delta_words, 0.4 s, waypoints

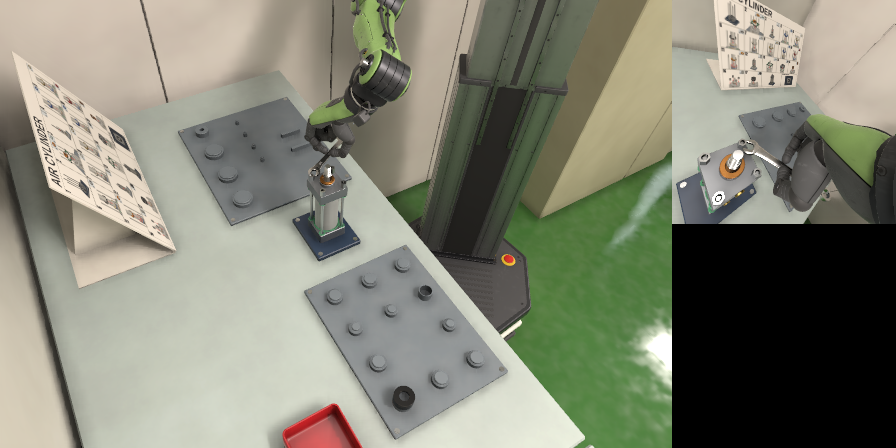R 9 728 783, 5 100 -8, -87 8 49, 0, tips 18 35 107, 19 55 108, 7 45 65, -10 42 58. Base. Camera 881, 2 77 64, 100 -3 0

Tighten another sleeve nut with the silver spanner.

R right 1 up 1 away 3 tipaway 0 close 1t500504498i500497498m500500500r500499501 B500500500
